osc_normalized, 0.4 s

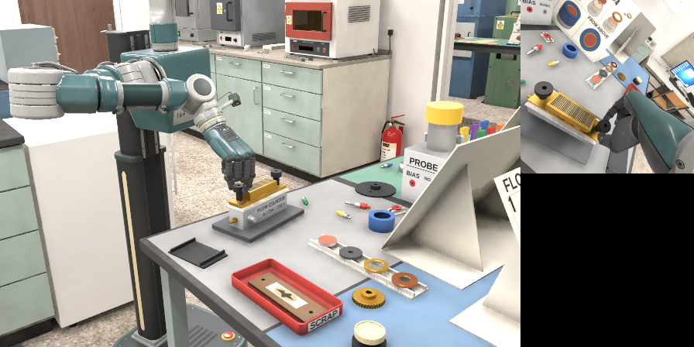R 440 -199 113, 0 0 -100, 99 -11 0, 13, tips 14 26 124, 16 63 126, 7 44 69, -10 41 62, -22 41 56. Base. Camera 1084 -1032 524, -54 77 -34, 82 57 -2

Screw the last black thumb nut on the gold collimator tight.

[0.000, 0.000, 0.000, 0.000, 0.000, 0.000, 0.67, -0.070, -0.001, 0.004, 0.069, 0.009, 0.005, 0.000, 0.000, 0.000, 0.000, 0.000, 0.000, 0.000, 0.000, 0.000, 0.000, 0.000, 0.000]
